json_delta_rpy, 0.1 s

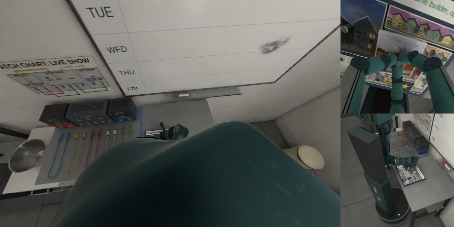R 241 -147 890, 1 0 -100, -69 -72 -1, 5, tips 0 -9 151, 9 5 152, -10 6 151. Base. Head -39 63. Camera 78 -39 1686, 36 -29 -89, -63 -78 0

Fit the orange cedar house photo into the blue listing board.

{"arm": {"position": {"x": -1.5, "y": 1.1, "z": -5.0}, "rotation": {"roll": -0.1, "pitch": 0.1, "yaw": -0.6}, "grip": 0.24}}
